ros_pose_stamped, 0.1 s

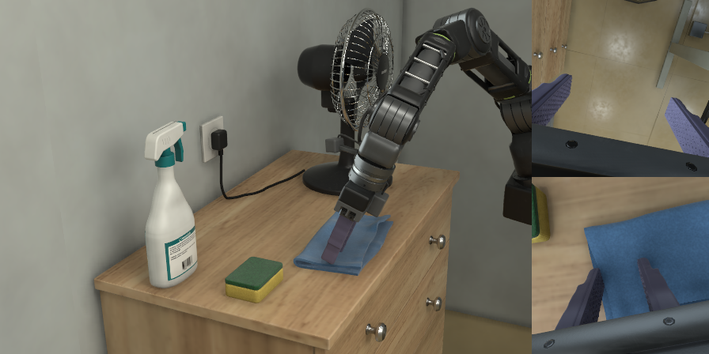R 626 -433 30, 5 -37 -93, -100 -10 -2, 41. L 535 -7 141, 0 0 -100, 0 100 0, 110. Camera 1678 6 584, -83 -45 -34, -47 88 -3
right_pose: {position: {x: 0.6260, y: -0.4327, z: 0.0303}, orientation: {x: 0.726, y: -0.661, z: 0.147, w: 0.123}}
right_gripper: {position: 0.0415}
left_pose: {position: {x: 0.5346, y: -0.0065, z: 0.1411}, orientation: {x: 0.000, y: -1.000, z: -0.001, w: 0.001}}
left_gripper: {position: 0.1100}

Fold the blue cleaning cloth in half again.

right_pose: {position: {x: 0.6259, y: -0.4332, z: 0.0213}, orientation: {x: 0.726, y: -0.661, z: 0.141, w: 0.127}}
left_pose: {position: {x: 0.5340, y: -0.0066, z: 0.1415}, orientation: {x: 0.000, y: -1.000, z: 0.000, w: 0.001}}
